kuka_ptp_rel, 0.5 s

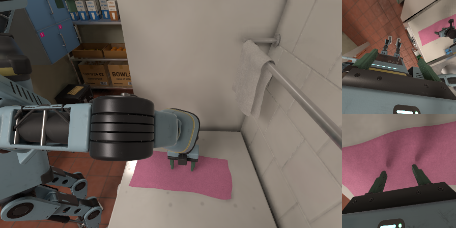R joints -45 123 21 97 106 -46 -17, 434 -459 28, 0 0 -100, 65 -76 0, 69. L joints 158 0 -86 66 -41 111 -102, 314 -47 561, 0 -1 -100, 1 -100 1, 110. Torso joints 482. Camera 141 -718 633, 51 57 -64, 74 -68 -1

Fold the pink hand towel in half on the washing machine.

R: PTP_REL {A1 -2.12, A2 0.60, A3 0.44, A4 -1.02, A5 0.11, A6 1.21, A7 0.08}
L: PTP_REL {A1 -0.51, A2 -0.31, A3 -0.28, A4 -1.21, A5 -0.72, A6 0.41, A7 -1.04}
